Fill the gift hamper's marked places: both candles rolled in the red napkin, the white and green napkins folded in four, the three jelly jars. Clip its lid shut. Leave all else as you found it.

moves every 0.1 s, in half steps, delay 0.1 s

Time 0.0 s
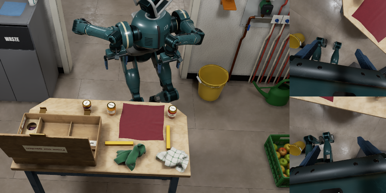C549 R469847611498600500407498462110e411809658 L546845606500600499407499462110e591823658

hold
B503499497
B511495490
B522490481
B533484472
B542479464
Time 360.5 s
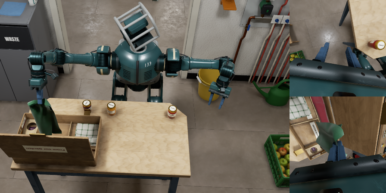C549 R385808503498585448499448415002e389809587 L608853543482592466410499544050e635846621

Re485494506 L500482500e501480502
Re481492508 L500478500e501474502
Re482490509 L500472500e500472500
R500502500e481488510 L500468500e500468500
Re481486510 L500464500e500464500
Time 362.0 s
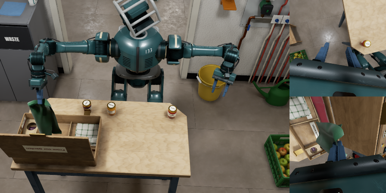C549 R385808503498585448499448415002e376797595 L608825543482592465410499544050e635818621

Re496492505 L500484500e500486500
L500490500e500490500
hold
hold
hold
hold
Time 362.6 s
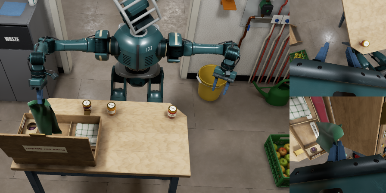C549 R385808503498585448499448415002e375795596 L608823543482592465410499544050e635816621

R497516499513500500500
R497534499525500500500
R497542499530500500500
R496542500530500500500
R494540501531500499500
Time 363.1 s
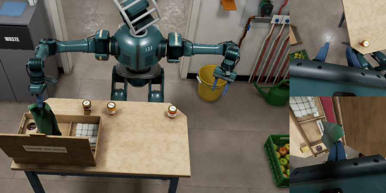C549 R385815503498593464498464407002e378794591 L608823543482592465410499544050e635816621

R496538500531500499500
R497538499530500500500
R498536501527500499500
R498522501516500500500
hold
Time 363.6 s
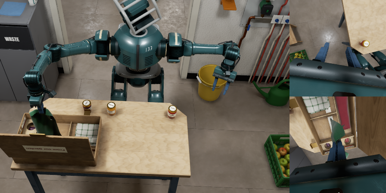C549 R384825504499599490498490401002e386794579 L608823543482592465410499544050e635816621

hold
R500500500500500500500
hold
hold
hold
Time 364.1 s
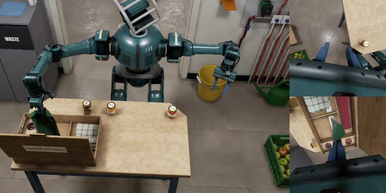C549 R384825504499600491498491400002e387794578 L608823543482592465410499544050e635816621

hold
hold
hold
hold
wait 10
R504474507496500500500
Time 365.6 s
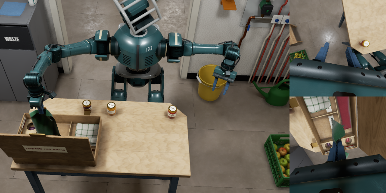C549 R384825504499600491498491400002e387794578 L608823543482592465410499544050e635816621

R507448512491500500500
R508434514488500499500e494474523 L501500502
R507436512488500499500e497472520
R506436511488500499500
R511440512489500501500
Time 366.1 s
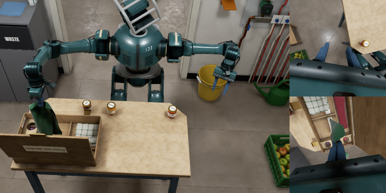C549 R385813506499598482498482402002e386789583 L608823543482592465410499544050e635815621

R533462514494500501500
R557484517
R568496518
R569500520e498496508
R569502520e499494507
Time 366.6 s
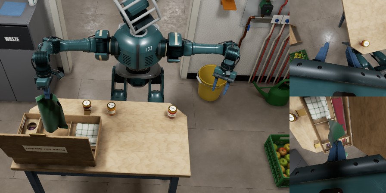C549 R398804511498597477498477403002e385786586 L608823543482592466410499544050e635816621

R570500517e503494501
R572498516e507492496
R572498516e511490494
R568498518
R567500519
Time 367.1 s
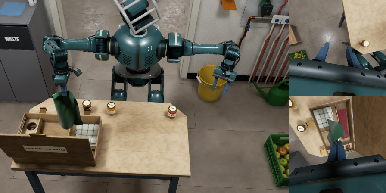C549 R415804515498597477498477403002e386784586 L608823543482592466410499544050e635816621

R565500520
R567500519
R570496517
R569496515e523480488
R568498518e524478490
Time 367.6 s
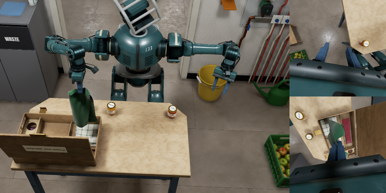C549 R434804520498597477498477403002e390782583 L608823543482592465410499544050e635816621

R568500521e524482490
R569502520
R571504519502500499500
R568506518
R568506518
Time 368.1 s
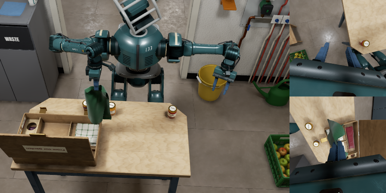C549 R453804525498598478498478403002e397777579 L608823543482592465410499544050e635816621

R569506520502500499500e537480485
R570506522e541478487
R569504520
R570506517502498499500
R568504518
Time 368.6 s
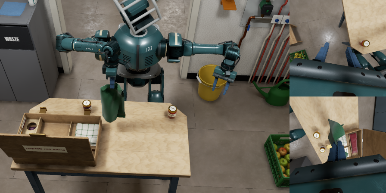C549 R472805531498598479498479402002e408772575 L608823543482592466410499544050e635816621

R568502521502500499500
R568502521e548482493
R567504519
R567504519502500499500
R564508518
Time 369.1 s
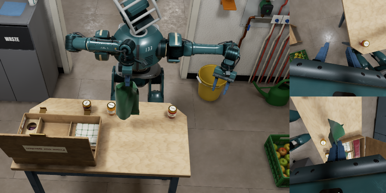C549 R492806537499598480498480402002e424768570 L608823543482592465410499544050e635816621

R546530514
R526552511e510508490
R516562509e503512489
R517562507e506514486
R520562508
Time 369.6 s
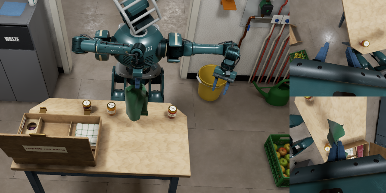C549 R502818540499598481498481402002e429770567 L608823543482592465410499544050e635816621

R520558508
R513536507
hold
R500500500
hold
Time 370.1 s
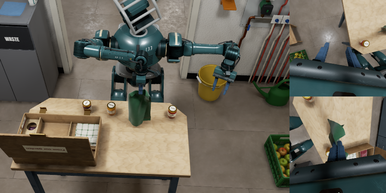C549 R506828541499598481498481402002e431773565 L608823543482592465410499544050e635815621

hold
hold
hold
hold
hold
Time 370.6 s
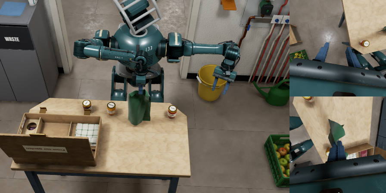C549 R506828541499598481498481402002e431773565 L608823543482592465410499544050e635815621

hold
hold
hold
hold
hold
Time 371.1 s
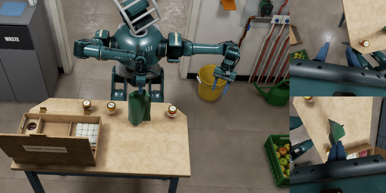C549 R506828541499598481498481402002e431773565 L608823543482592465410499544050e635815621

hold
hold
hold
hold
hold
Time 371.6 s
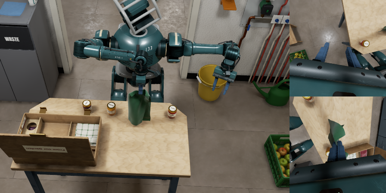C549 R506828541499598481498481402002e431773565 L608823543482592465410499544050e635815621

hold
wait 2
R500508500
R499514498
R500518496
R502518495501500502500
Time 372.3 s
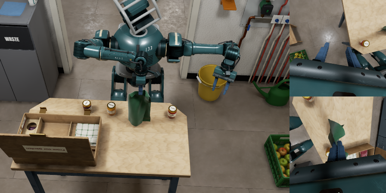C549 R505830541499598481498481402002e431774564 L608823543482592465410499544050e635815621

R503518496
R501516497
R494512497
R486508491
R484504491
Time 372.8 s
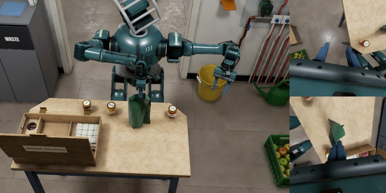C549 R505834540498598481498481402002e431775563 L608823543482592465410499544050e635815621

R484504491e487498505
R482506491
R483506493
R483506493
R482504491
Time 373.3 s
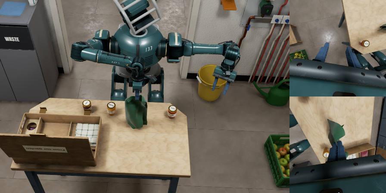C549 R501835538498598481498481402002e427776563 L608823543482592465410499544050e635816621

R479504491
R478504493
R478502493
R478502493
R478504493
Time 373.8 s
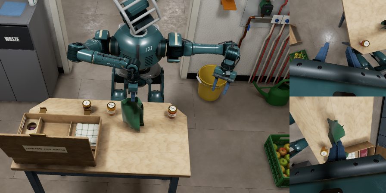C549 R495836535498598481498481402002e422778564 L608823543482592465410499544050e635816621

R477504492
R479504491
R480502492
hold
R496500500
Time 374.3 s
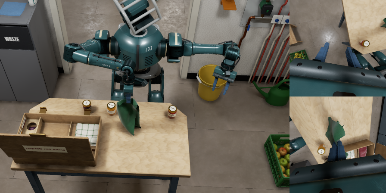C549 R489837533498598481498481402002e417780564 L608823543482592465410499544050e635816621

hold
hold
hold
hold
hold
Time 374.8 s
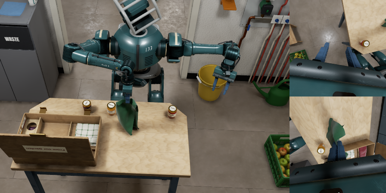C549 R489837533498598481498481402002e416780565 L608823543482592465410499544050e635816621

hold
hold
hold
hold
hold
hold
